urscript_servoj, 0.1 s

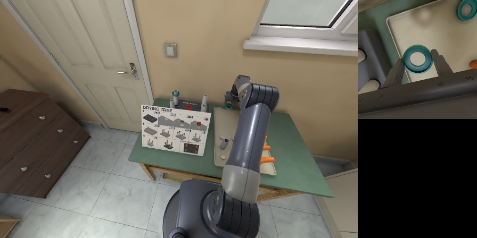R joints 9 63 44 1 65 -10, 708 -94 149, 14 0 -99, 1 -100 0, 55. Torso joints 508. Base. Head 10 51. Camera 17 166 769, 63 11 -77, 17 -99 0
servoj([0.1521, 1.0943, 0.7693, 0.0246, 1.1388, -0.1684])
rq_move(127)
set_torso([0.508])
set_base([0.000, 0.000, 0.0000])
set_head([0.1687, 0.8825])

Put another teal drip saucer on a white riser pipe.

servoj([0.0805, 1.0209, 0.8222, 0.0146, 1.1610, -0.0936])
rq_move(149)
set_base([0.000, 0.000, -0.0001])
